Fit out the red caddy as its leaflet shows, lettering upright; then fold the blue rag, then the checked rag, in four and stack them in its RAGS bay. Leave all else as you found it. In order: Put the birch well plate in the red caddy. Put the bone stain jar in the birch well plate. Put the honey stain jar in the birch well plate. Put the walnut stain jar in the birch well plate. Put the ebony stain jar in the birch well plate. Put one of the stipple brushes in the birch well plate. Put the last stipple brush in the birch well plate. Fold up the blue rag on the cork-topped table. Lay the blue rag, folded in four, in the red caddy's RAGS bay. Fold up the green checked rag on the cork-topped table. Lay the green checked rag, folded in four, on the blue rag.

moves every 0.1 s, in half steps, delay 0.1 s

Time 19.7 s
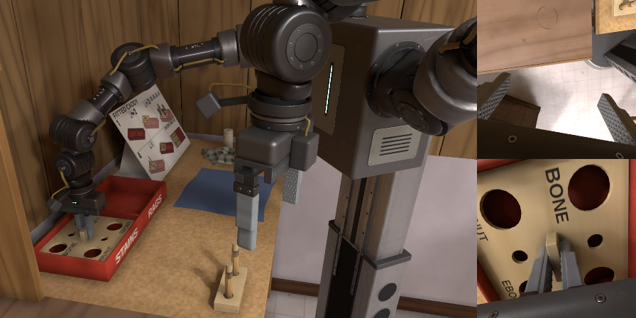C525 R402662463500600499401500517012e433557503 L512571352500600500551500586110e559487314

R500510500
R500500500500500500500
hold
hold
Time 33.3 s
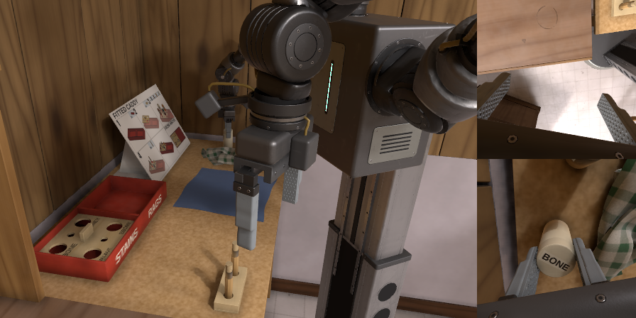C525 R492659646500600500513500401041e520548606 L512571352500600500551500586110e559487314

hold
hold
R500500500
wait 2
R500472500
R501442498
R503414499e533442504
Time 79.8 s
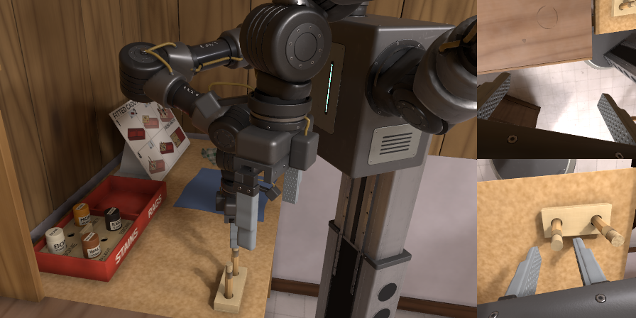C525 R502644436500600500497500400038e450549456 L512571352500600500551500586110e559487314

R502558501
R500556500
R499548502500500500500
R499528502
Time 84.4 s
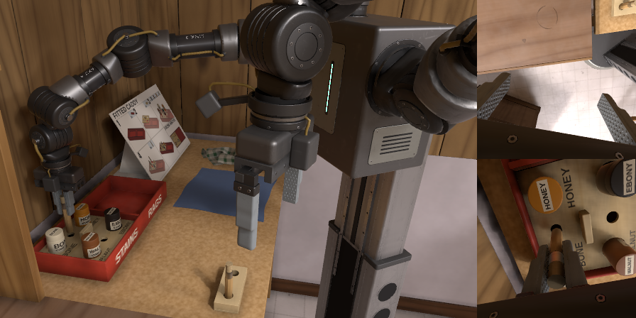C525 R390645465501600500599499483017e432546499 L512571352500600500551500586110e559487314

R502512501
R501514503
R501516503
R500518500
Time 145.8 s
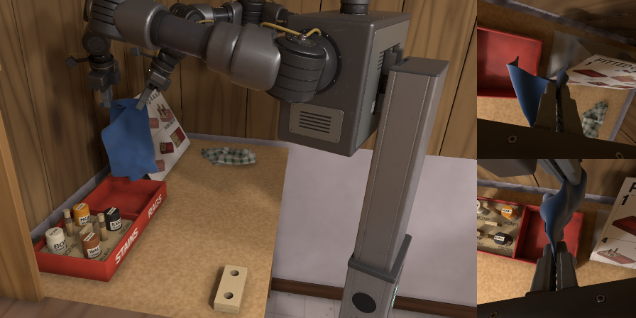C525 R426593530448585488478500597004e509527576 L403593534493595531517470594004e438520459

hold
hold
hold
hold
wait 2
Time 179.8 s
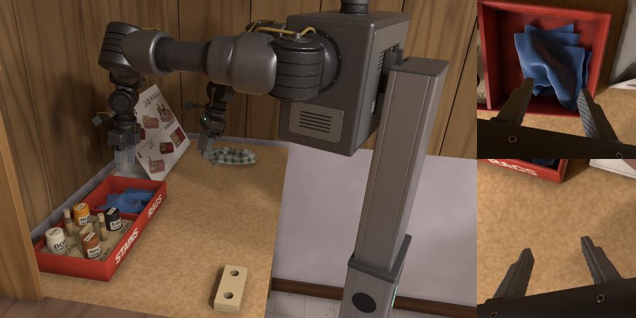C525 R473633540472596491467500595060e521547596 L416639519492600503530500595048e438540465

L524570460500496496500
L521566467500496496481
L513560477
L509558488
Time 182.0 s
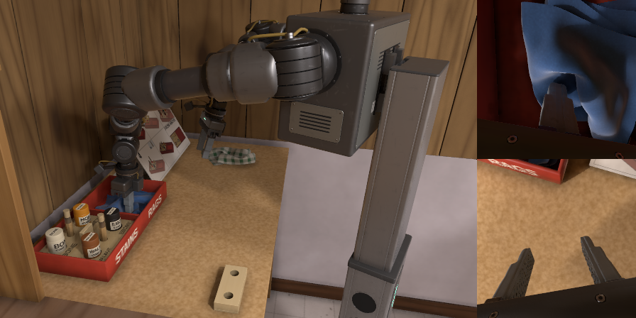C525 R473633539472596491467500595060e521547596 L418670506495600502527500596000e439562460

L485498484
L489490485
L491476490e491476490
L495454496e488458493
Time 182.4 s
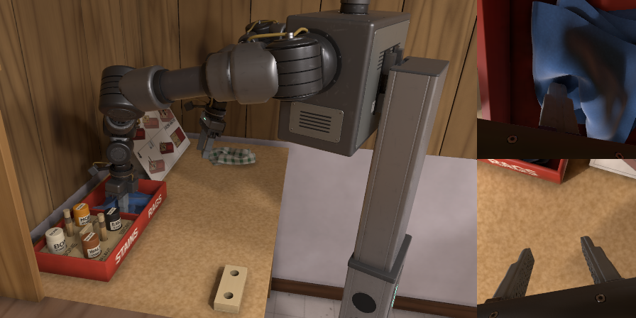C525 R473633539472596491467500595060e521547596 L415669503495600502527500596000e438561457

L497436501500500500514e486448491
L496428511500498500509e490452492
L492434521499500502530e497460503
L487442534500500506500e504462519
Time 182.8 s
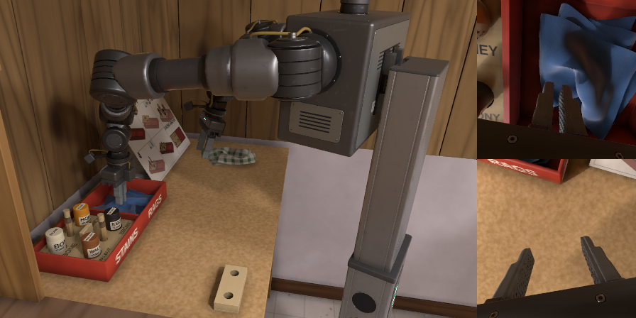C525 R473633539472596491467500595060e521547596 L414657503495600502526500596014e435551455

L481448544501500509540
L479454550503500510540
L478454554503500510540
L478456552502500511539
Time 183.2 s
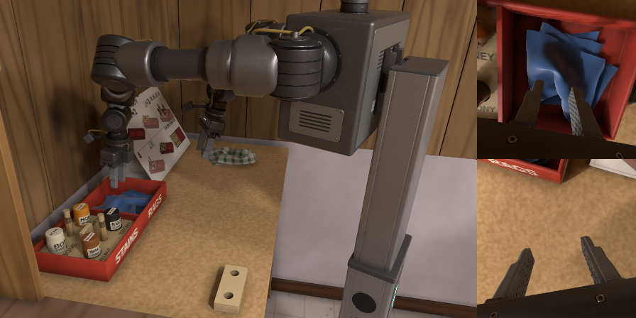C525 R473633539472596491467500595060e521547596 L411646511489599503527500596039e436545460

L481458551503500510536
L485466539503500508500
L489474530502500507500
L494486517
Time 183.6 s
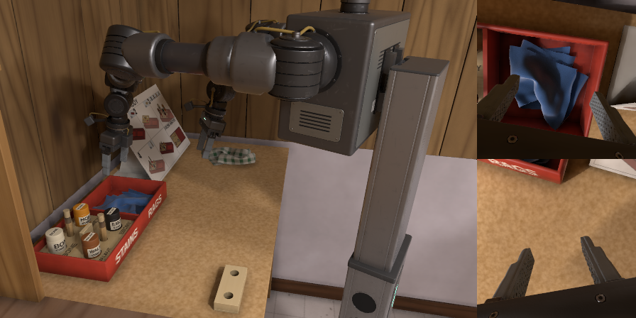C525 R473633539472596491467500595060e521547596 L407638521483598505526500596090e439541467

hold
hold
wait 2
L500500500
L499500497
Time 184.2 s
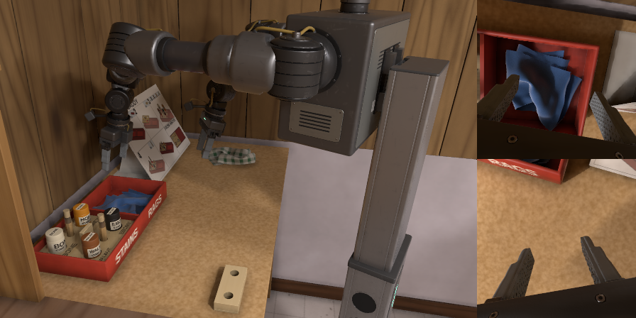C525 R473633539472596491467500595060e521547596 L406636523481598505526500596090e440540469

hold
hold
L500500500
hold
hold
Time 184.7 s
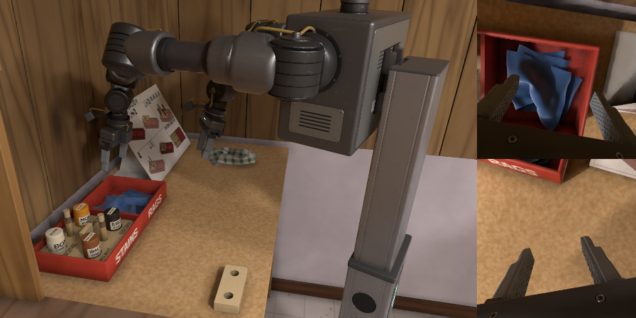C525 R473633539472596491467500595060e521547596 L405636523481598505526500596090e440540469

L509510486503492497486
L521522472509482493463
L530534456512474490500
L535542447514468486460
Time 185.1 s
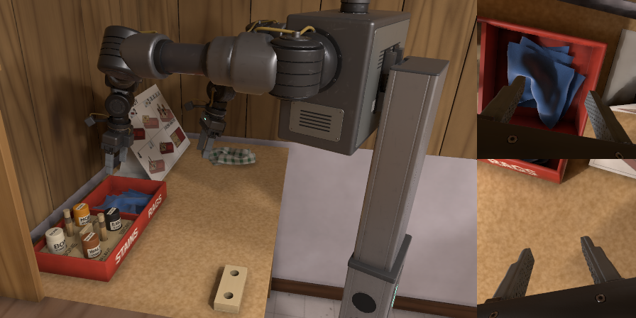C525 R473633540472596491467500595060e521547596 L408639520483598507518496598068e438541465

L537546441513466483469
L538544446515466484462
L536544450514466486500
L535544453514468486482
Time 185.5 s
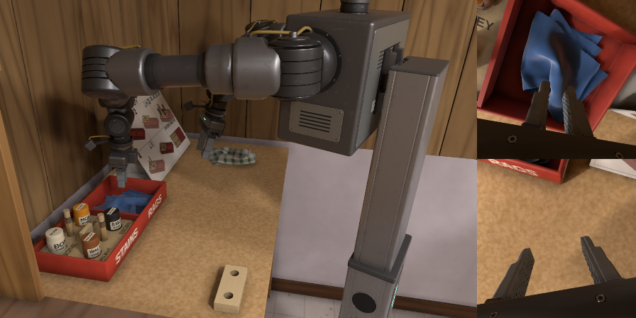C525 R473633539472596491467500595060e521547596 L416648508491599514493485599011e434548448

L527546463511476489500e497534452
L519550477507484492500
L508556495503492497500
L502558507
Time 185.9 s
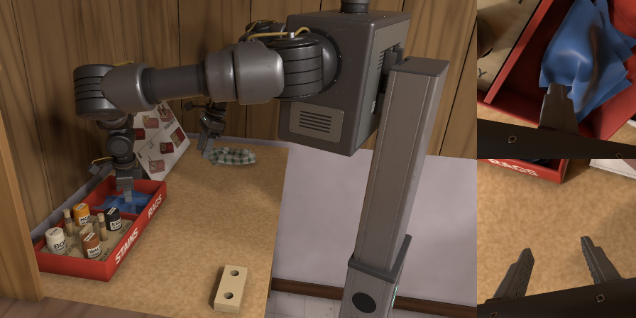C525 R473633539472596491467500595060e521547596 L421658501495598519477480595000e433556437

L500548511
L500534506500500500500
L499522502
L499518502
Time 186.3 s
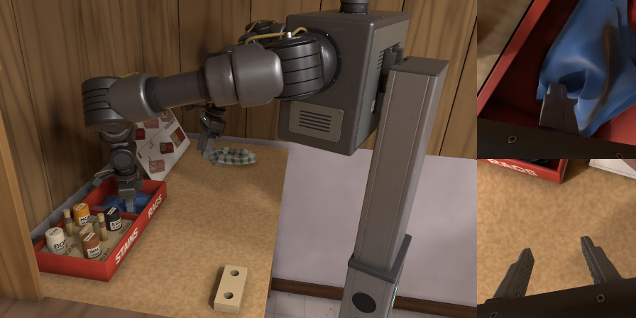C525 R473633540472596491467500595060e521547596 L420667503495598519476480595000e435563440

hold
L499504502500500500514
L500500504500500500509
L500500506500500500520
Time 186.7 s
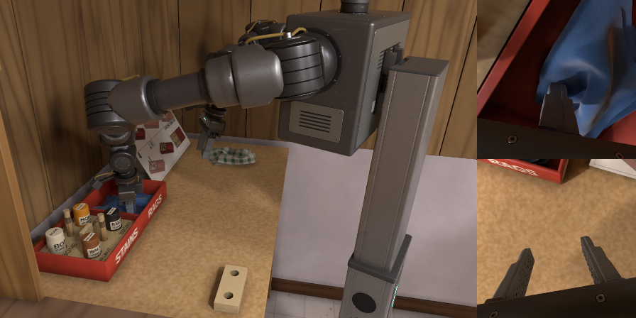C525 R473633539472596491467500595060e521547596 L420669504495598519476480595003e435564441

L498498510
L497496514500500500525
L496496516
L497498514500500500517
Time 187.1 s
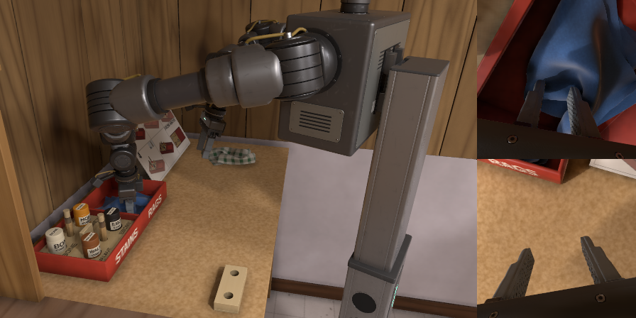C525 R473633539472596491467500595060e521547596 L420669506495598519476480595033e436564443

L496498516
L497498514500500500513
L496496516
L495498513500500500513
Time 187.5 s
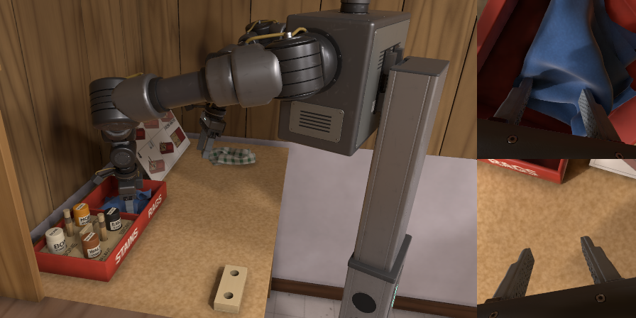C525 R473633539472596491467500595060e521547596 L419668509496598519477480595059e436564446

L496498516
L497498514
L498498510
L499494504
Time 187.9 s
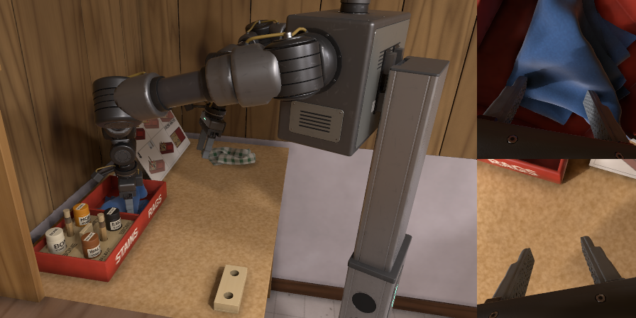C525 R473633539472596491467500595060e521547596 L418668512496598519476480595072e437564449

L500474500
L498452499
L497438501
L496436505499502502505e488452498
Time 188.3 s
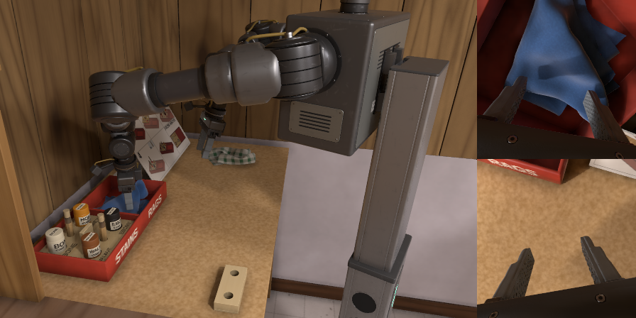C525 R473633539472596491467500595060e521547596 L418661512495598520476480595072e436561448

L490444509496510505500
L484452513491518507512
L480458518488526508500
L476460523487530512506
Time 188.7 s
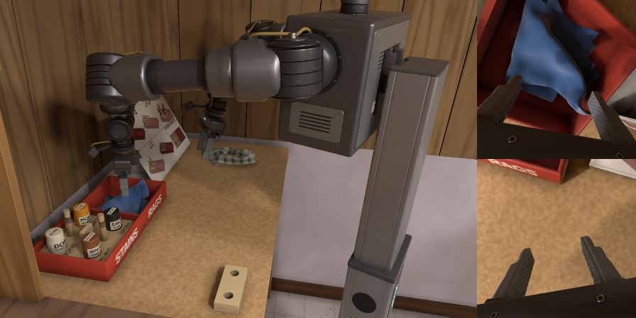C525 R473633539472596491467500595060e521547596 L416650514493598516486483597084e434552450

L474462524486532514500
L471460525486532514507
L471462525486532514500
L471462525489530513503
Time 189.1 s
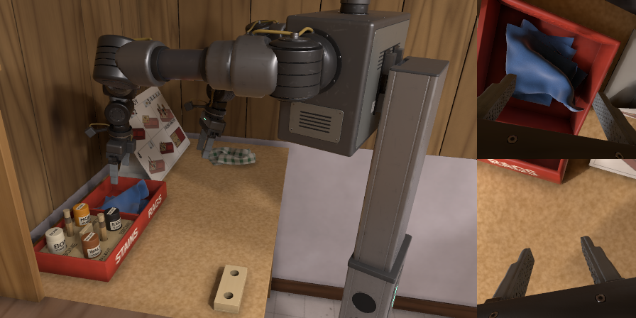C525 R473633539472596491467500595060e521547596 L410642519487599509509492599097e437545460

L478470519489526511500
L484478513493518508500
L491488507496510505500
hold
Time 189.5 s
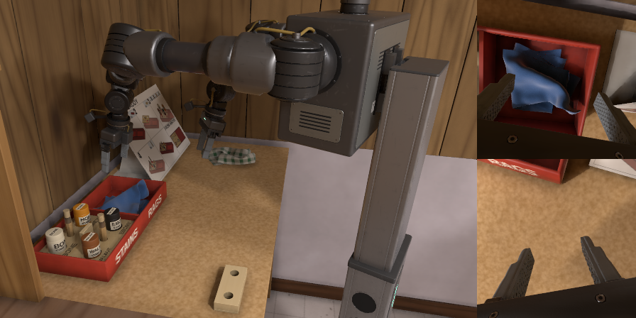C525 R473633539472596491467500595060e521547596 L406636523481598505526500597100e440540468

hold
hold
hold
L500506504502516501494
L496514509504536501484
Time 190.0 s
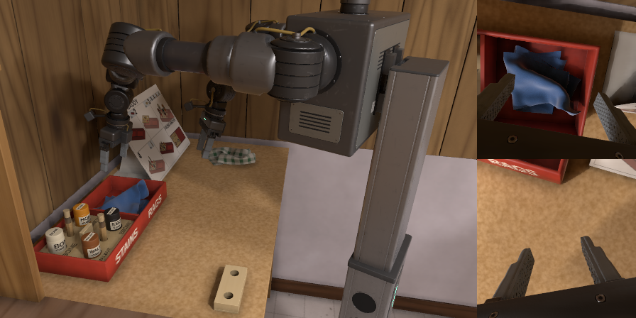C525 R473633539472596491467500595060e521547596 L405636523481598505526500596100e440540469

L496520511504552500500
L493522512504560500474
L492522514506564500500
L494522515506566500491
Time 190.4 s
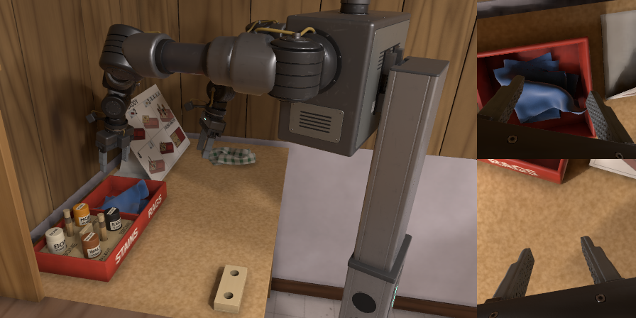C525 R473633539472596491467500595060e521547596 L405640525484598514556498583074e439541467

L497522514506566502500e497528492
L497524514506564502490e501534496
L496526511506566500500e506538502
L498524512506566500491e510534514
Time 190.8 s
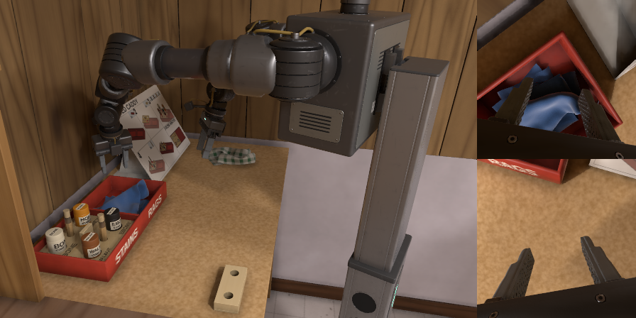C525 R473633539472596491467500595060e521547596 L404645528492597523588496548055e439546466

L498524512506566500500e517536523
L498524510506564500494e523536530
L501524509506554500500e525544535
L500528506504540501500
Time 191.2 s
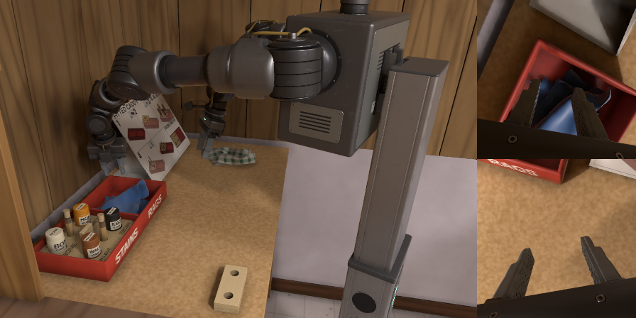C525 R473633539472596491467500595060e521547596 L403650530505596528600494502040e442554471

L499538504502522501500
L499548504
L499554502
L501554503
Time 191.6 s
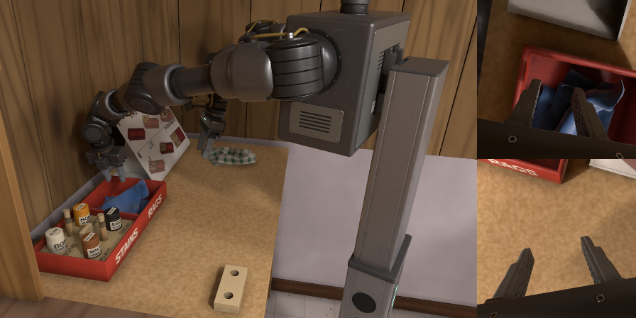C525 R473633539472596491467500595060e521547596 L403657531510595528598494483040e449565478

L506544500e523550500
L508524501e504516495
L501508498502498501500e496500494
hold
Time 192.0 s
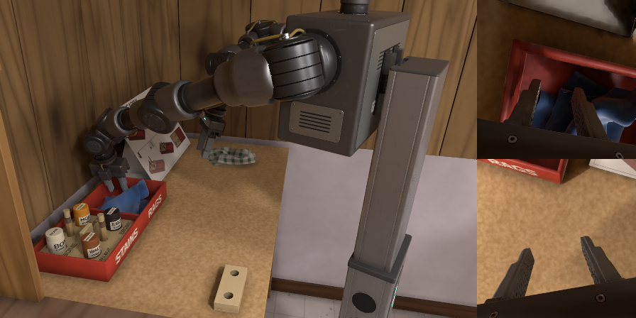C525 R473633539472596491467500595060e521547596 L404666532510595528598494483040e455576479

hold
hold
L502498501
R500504500
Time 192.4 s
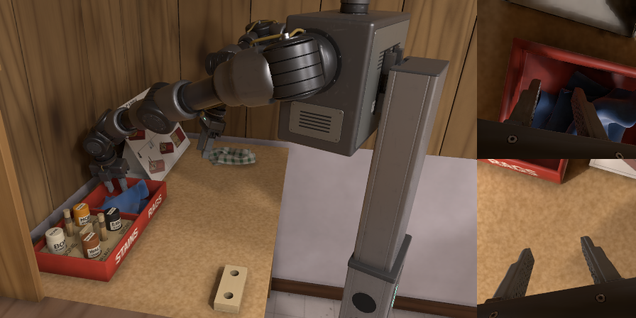C525 R473633539472596491467500595060e521547596 L404666532510595529599495484040e454576479

R500514500e500514500 L500496500e487488500
R500524500e500524500 Le477484493
R500532500e500532500 Le468482488
R500534500e500534500 Le470484484
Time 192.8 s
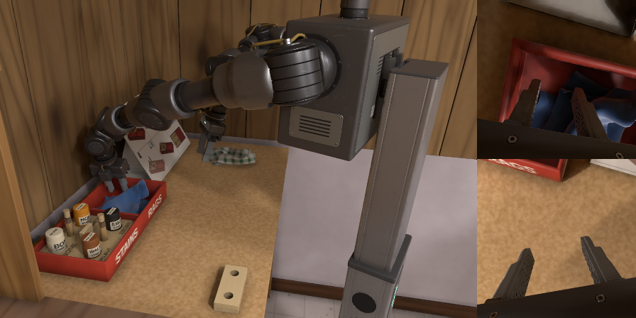C525 R473637539472596491467500595060e521550596 L404666532510595529599495484040e452574478

R500536500e500536500 Le474490484
R500532500e500532500 L500498500e480494486
R503526499e500528500 L502500501e485498490
R503518499 L500500500e490498492
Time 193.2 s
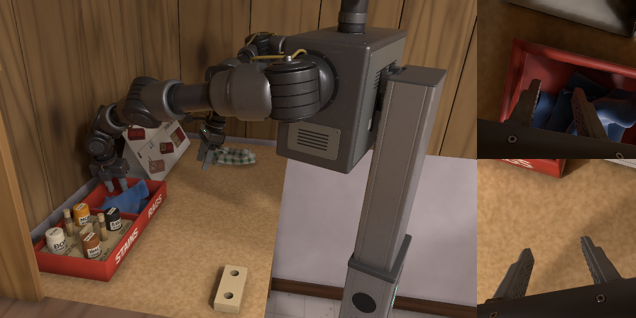C525 R473644539472596491467500595060e521557596 L404666532510595529599495484040e446572475

R500508500 Le497500497
hold
hold
hold
hold
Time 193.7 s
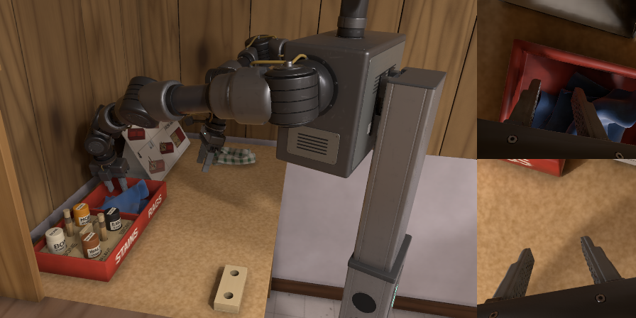C525 R473646539472596491467500595060e521559596 L404666532510595529599495484040e445571474

L503508499
L507516498500502500500
L514516497e501512498
L516508497
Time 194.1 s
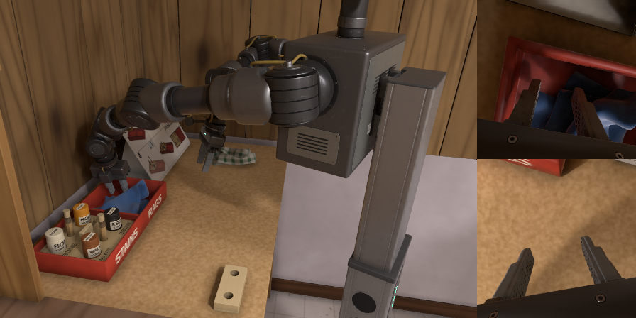C525 R473646539472596491467500595060e521559596 L405668531510595529598495483040e445572474

L519504496
L519504494
L513500499
hold
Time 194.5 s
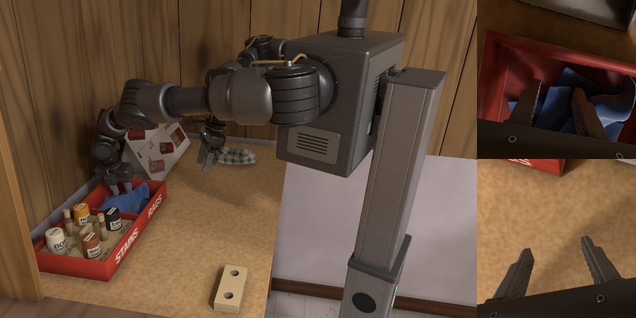C525 R473646539472596491467500595060e521559596 L408669531510595529598495483040e444572472

hold
hold
L502506501
L502512501
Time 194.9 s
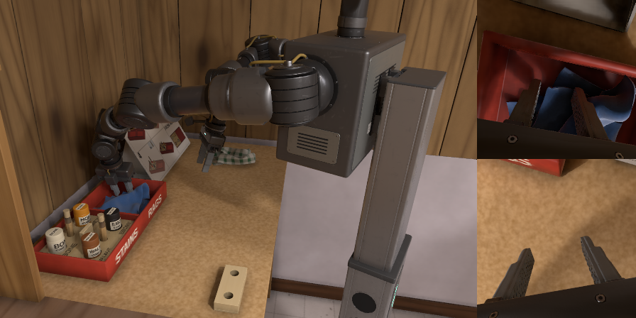C525 R473646539472596491467500595060e521559596 L409669531510595529598495483040e443571471

L502512501
L500510500
hold
L500510500497500501490
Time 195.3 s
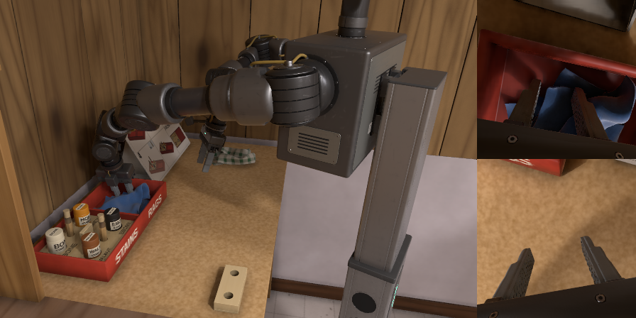C525 R473646539472596491467500595060e521559596 L409670531510595529598495483040e444573472

L497510501
L496510500500500500490
L496510500500500500490
L494510500500500500490
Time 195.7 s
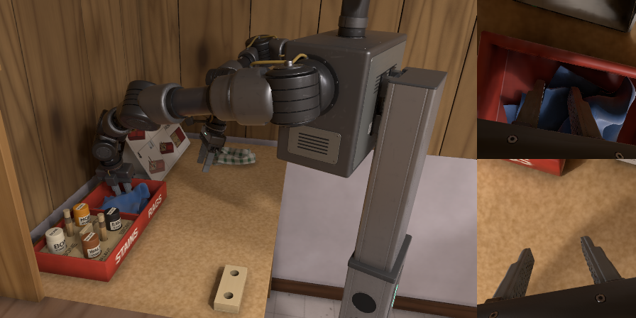C525 R473646539472596491467500595060e521559596 L408670531510595528598495483025e445573473

L494510500500500500490
L494510500500500500490
L492512499499500502492
L494512500499500502494
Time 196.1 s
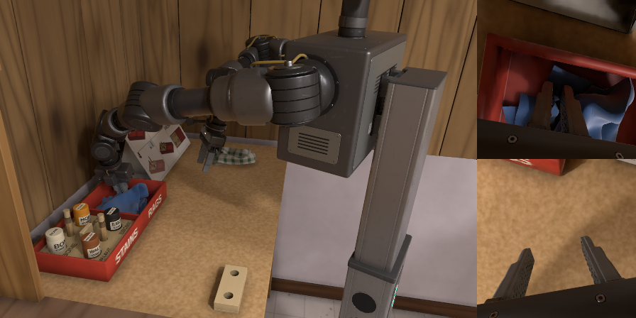C525 R473646539472596491467500595060e521559596 L407670532510595529598495483006e446574474

L496510499
L499508497
hold
L497504497
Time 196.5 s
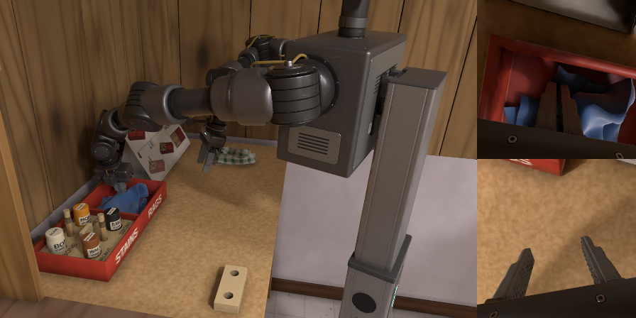C525 R473646539472596491467500595060e521559596 L407670532510595529598495483003e446574474

L494482493502500501500
L489458489507500503500
L484436485511500504500
L487430484512500502500
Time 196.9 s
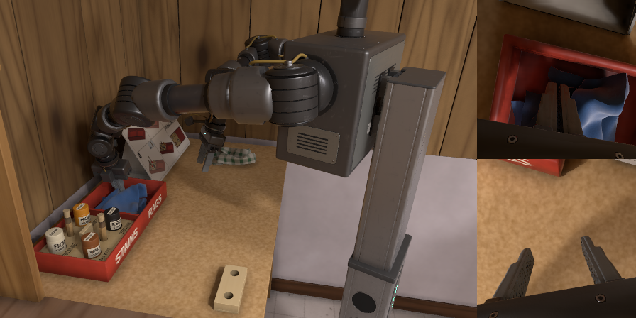C525 R473646540472596491467500595060e521559596 L405665530508595532598497483003e442570470

L488432487510500502500
L491446490508500501500
L495470496
L496490499502500501500
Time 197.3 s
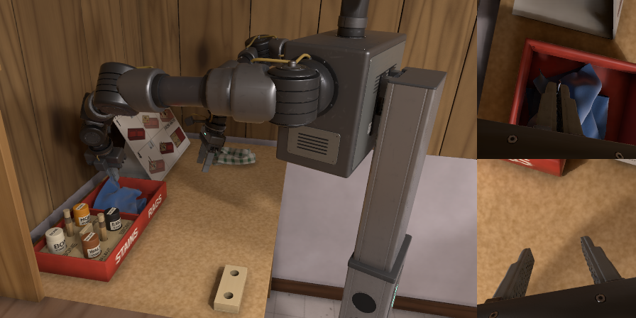C525 R473646539472596491467500595060e521559596 L403652528507592538598500483003e436559458

hold
L500500500
hold
hold
hold
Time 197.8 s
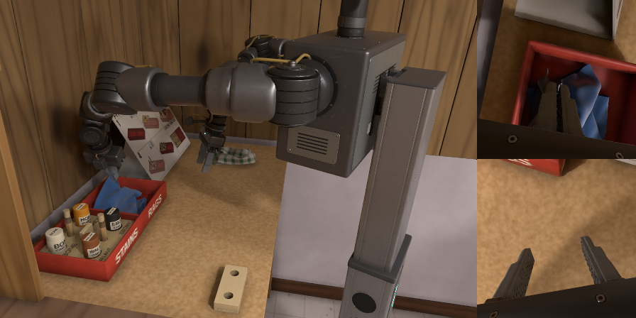C525 R473646539472596491467500595060e521559596 L403652528507592538598500483003e436559457

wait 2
R522492515499500502503 L504472495
R547484533499498502507 L508442490503500499500
R571476550499496504500 L511416487504500500500
R582474554498494506506 L516408487504500500500
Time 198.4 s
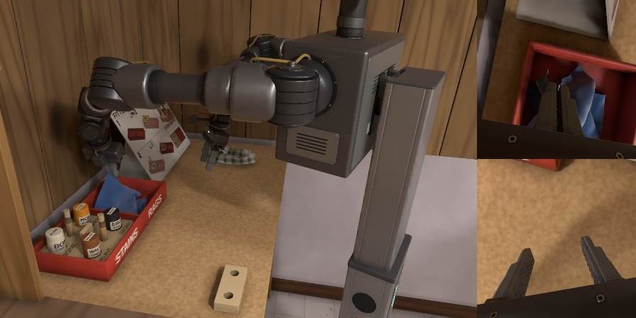C525 R477644543471595490467500594064e524558600 L403646527507592539598500483003e434554454

R587472558496494505500e586480577 L514400486507500498500
R586472560496494505504 L515402484505500498500
R584472560499494504500 L513402483505500498500
R586472560499494504504 L512400485505500498500
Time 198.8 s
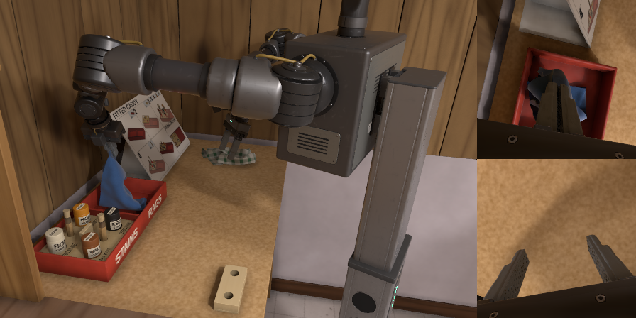C525 R495639554468594487463500593074e542555616 L406627524507590543599500483003e433542443

R586472560499496504500 L514400486505500498500
R581474556499496504500 L519402488504500500500
R566480546499496504500 L520402493504500500500
R547484533 L521402495507500498500
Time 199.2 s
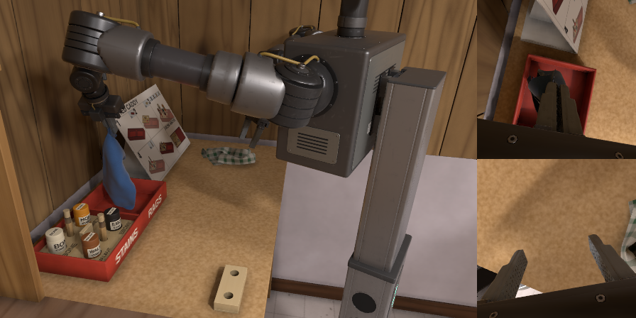C525 R512633567465593485460500592078e566553628 L409606521507588546599500483003e434530434

R525492518497498501500 L524404498508502497500
R509496505500498500505 L525404501510502497500
R500500500 L528404506510500497500
R500500500500500500497 L529406507508500497500
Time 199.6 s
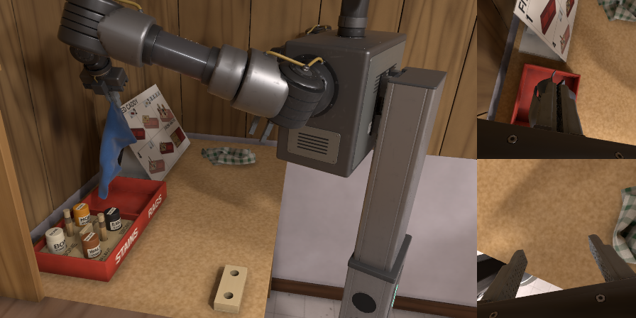C525 R519631571464592483458500591083e578552631 L414586521508586551599500483003e436521428

L534404511510500497500
L539408515509500499500
R500500500 L548414520509500499500
L556426528507500498500
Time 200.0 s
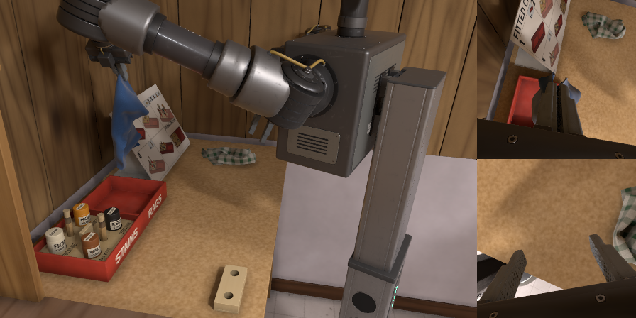C525 R519631571464592483458500591080e578552631 L421566523509582557599500483003e439513424

L565444533507502498500
L571460539
L576476543503500499500e510480525
L577486546503500499500e510482531
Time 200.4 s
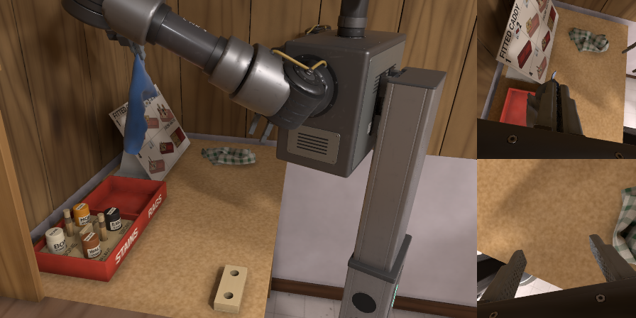C525 R519631571464592483458500591080e578552631 L434554529510579560599500483003e442508426

L578490549
L578490549503500499500
L579492547503500499500
L577492546
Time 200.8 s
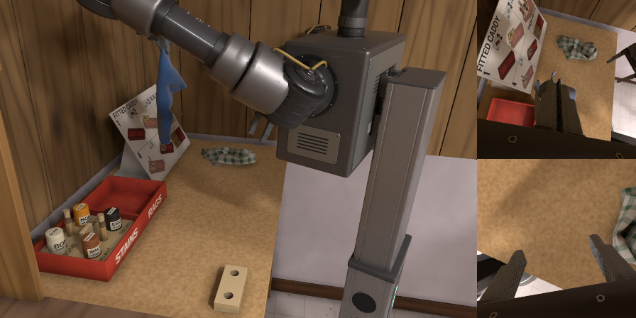C525 R519631571464592483458500591080e578552631 L450551539511578561599500483003e444504434

L577492546503500499500
L575492545504500500500
L564492539
L553494531
